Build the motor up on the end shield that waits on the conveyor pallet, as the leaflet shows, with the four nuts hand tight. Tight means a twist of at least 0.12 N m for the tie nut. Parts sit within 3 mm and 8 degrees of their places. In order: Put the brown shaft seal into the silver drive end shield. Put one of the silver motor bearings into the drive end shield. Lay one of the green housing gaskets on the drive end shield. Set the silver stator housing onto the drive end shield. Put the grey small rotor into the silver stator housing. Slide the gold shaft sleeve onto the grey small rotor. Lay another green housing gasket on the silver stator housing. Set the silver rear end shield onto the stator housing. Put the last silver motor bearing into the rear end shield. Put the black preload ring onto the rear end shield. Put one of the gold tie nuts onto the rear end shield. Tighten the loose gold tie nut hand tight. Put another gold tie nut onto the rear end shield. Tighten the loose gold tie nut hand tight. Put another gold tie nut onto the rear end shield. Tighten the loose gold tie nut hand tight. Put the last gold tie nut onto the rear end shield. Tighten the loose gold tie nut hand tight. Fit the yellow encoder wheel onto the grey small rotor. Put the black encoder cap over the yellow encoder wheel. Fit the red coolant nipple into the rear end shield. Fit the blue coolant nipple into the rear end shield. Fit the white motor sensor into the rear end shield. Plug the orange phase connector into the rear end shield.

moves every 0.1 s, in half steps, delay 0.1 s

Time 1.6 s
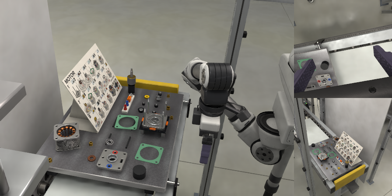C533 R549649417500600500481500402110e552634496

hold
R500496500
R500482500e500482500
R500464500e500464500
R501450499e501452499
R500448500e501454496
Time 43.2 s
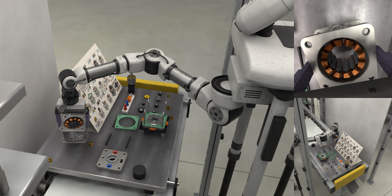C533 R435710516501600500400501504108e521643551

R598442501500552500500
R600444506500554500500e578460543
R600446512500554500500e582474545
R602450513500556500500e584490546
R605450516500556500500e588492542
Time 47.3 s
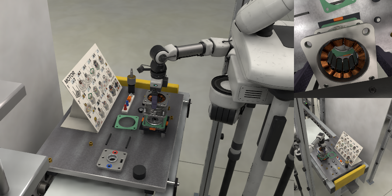C533 R521699546500600500520500598108e607641571

R501526501
R501524501
R500524500
R501520501
R503510500
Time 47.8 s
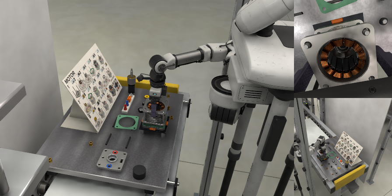C533 R520710546501600500520500598108e606647573

R503500500
hold
hold
R500500500500500500514
hold
hold
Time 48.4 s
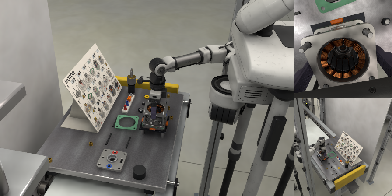C533 R521712546501600500520500598108e606647573

hold
hold
hold
hold
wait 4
R500470500
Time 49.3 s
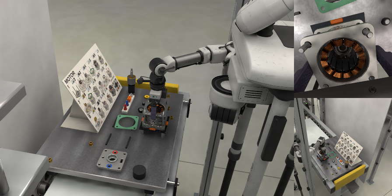C533 R521712546501600500520500598110e606647573

R499440501
R494424511
R487424527
R476434555
R469446579
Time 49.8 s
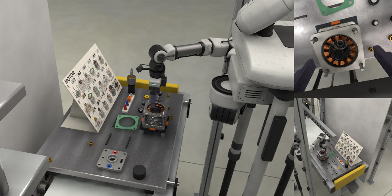C533 R518695552500600500520500598110e606640571

R465460595
R464472602
R462482603
R460488604
R461494605
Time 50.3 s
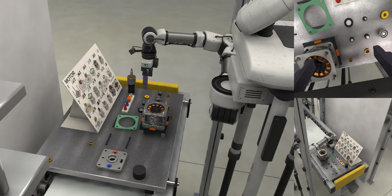C533 R510688576501600499520501598110e600639573

R461498608
R461500608
R461504605
R461510605
R461514605
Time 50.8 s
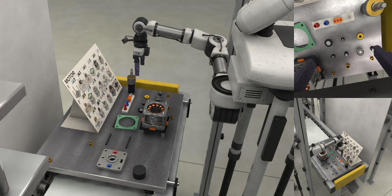C533 R500687603501600499520501598110e586641575

R460518604
R458522596
R468530575
R481532551
R492522528
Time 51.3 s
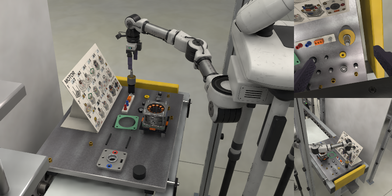C533 R491693626501600499520501598110e564646575

hold
hold
hold
R497522500501500501460
R494542500501500501460
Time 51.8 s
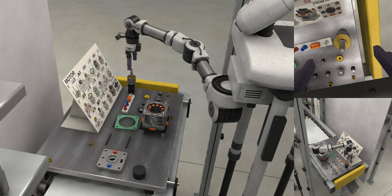C533 R490696628500600500520500598110e561648574

R496554499500500500460
R500552500
R500546500500500500460
R500536500500500500460
R500520500500500500469
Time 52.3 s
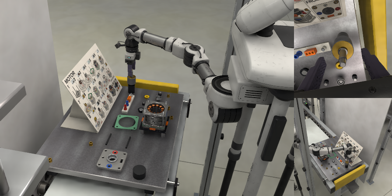C533 R489708628500600500520500598060e562653575

hold
hold
hold
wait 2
R499502501500500500464
R499504501
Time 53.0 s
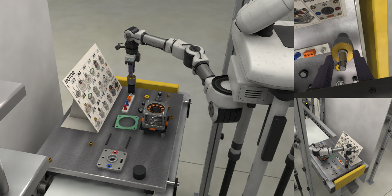C533 R489709629500600500520500598036e562655576

hold
hold
hold
hold
hold
